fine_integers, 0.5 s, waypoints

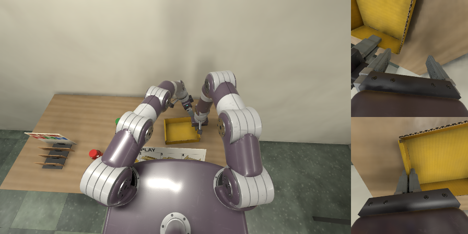R 436 -130 54, 1 -2 -100, -11 99 -2, 8. L 547 -84 91, -9 -39 -92, 95 24 -20, 94. Base. Camera 11 1 916, 50 1 -86, 3 -100 0
43606,-13015,5373,-1778,31286,-288,789,54652,-8361,9077,17586,23387,-5614,9400,0,0,0

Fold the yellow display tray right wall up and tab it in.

43603,-13087,5088,-1799,31292,-297,0,54546,-10777,7412,17490,23384,-5622,9400,-15,1,-1
